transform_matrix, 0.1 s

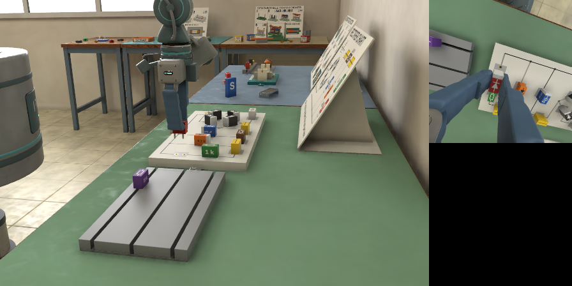R 467 -184 90, 0 0 -100, 54 84 0, 17. Base. Camera 221 -1076 356, 33 89 -32, 94 -35 -2
matrix: -0.844 0.536 -0.001 0.467 0.536 0.844 0.004 -0.184 0.003 0.003 -1.000 0.090; gripper: 0.017
base: 0.000 0.000 0.000

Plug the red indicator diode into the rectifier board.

matrix: -0.845 0.535 0.001 0.470 0.535 0.845 0.006 -0.178 0.002 0.006 -1.000 0.082; gripper: 0.000
